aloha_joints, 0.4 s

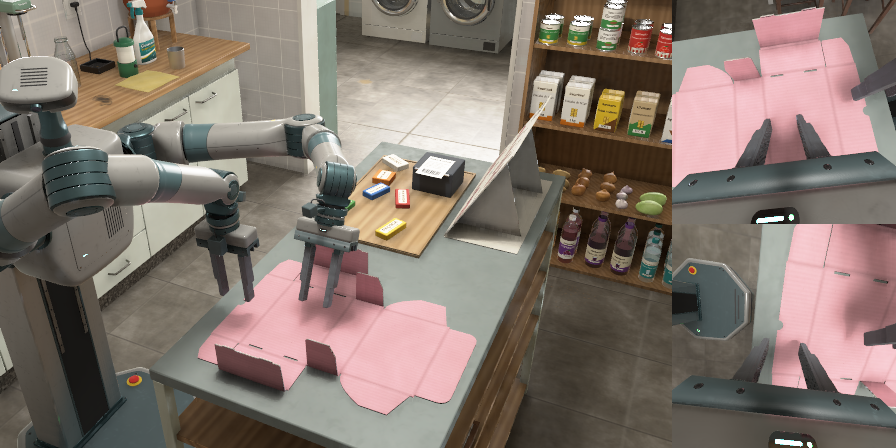R joints 127 13 -118 115 -65 61 -1, 494 -7 57, 7 0 -100, 100 -3 7, 55. L joints 94 27 -84 85 -73 76 -34, 670 29 66, -1 -44 -90, -100 2 0, 46. Torso joints 586. Base. Camera 1211 -1043 992, -35 77 -52, 91 41 -1
[1.643, 0.477, -1.470, 1.484, -1.270, 1.327, -0.590, 0.36, 2.224, 0.222, -2.068, 2.004, -1.142, 1.060, -0.019, 0.43, 0.586, 0.000, 0.000, 0.000]

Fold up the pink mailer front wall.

[1.615, 0.476, -1.480, 1.483, -1.290, 1.306, -0.601, 0.36, 2.202, 0.215, -2.082, 1.997, -1.166, 1.046, -0.020, 0.43, 0.586, 0.000, 0.000, 0.000]
